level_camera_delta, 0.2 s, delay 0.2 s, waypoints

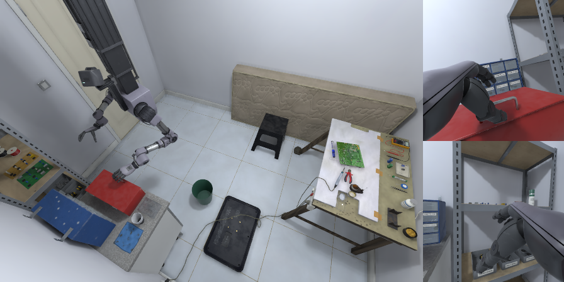R -1192 1224 987, -9 58 -81, -75 -58 -33, 96, tips 15 -12 123, 26 105 124, 5 106 125, -16 106 122, -40 102 103. L -811 1243 645, -75 60 -27, 32 69 65, 70, tips 15 -4 125, 24 -89 126, 5 -89 126, -15 -89 122, -37 -90 109. Base. Camera 1419, -6 80 60, 100 7 0

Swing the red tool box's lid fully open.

R500500500500501500500t500500500 L483513493500499500471t500485500i498515500m500518500r502518500l504517500 B500500500
